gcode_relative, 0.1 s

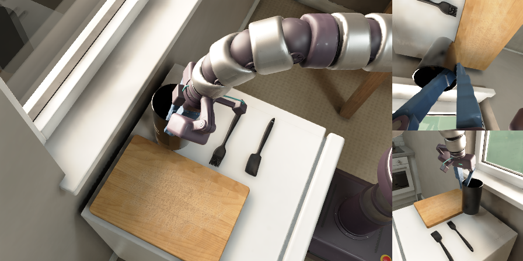R 736 340 191, 29 14 -95, -44 90 0, 4. Camera 548 704 1039, 14 -41 -90, -90 -43 5

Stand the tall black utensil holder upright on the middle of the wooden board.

G91 G1 X-10.3 Y20.6 Z1.3 A-0.1 B0.0 C1.6 S0.0
